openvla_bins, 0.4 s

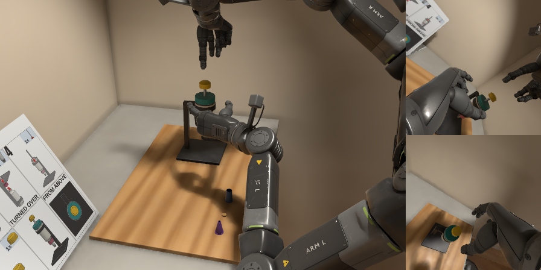R 17 -206 1146, 1 87 49, 32 -47 82, 83, tips 15 -2 124, 24 96 125, 6 96 125, -10 40 66, -22 40 59. L 16 -76 1101, -8 -49 87, 100 -5 6, 57, tips 15 3 125, 15 -96 126, 6 -44 75, -10 -40 66, -21 -39 59. Base. Camera 700, -1 -87 -49

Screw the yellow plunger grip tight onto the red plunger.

149 121 122 128 121 124 220 128 128 128 128 128 128 128 128 128 128 128 128 128 128 128 138 136 98 125 126 125 152 128 128 128 128 128 128 128 128 128 128 128 128 128 128 128 128 128 128
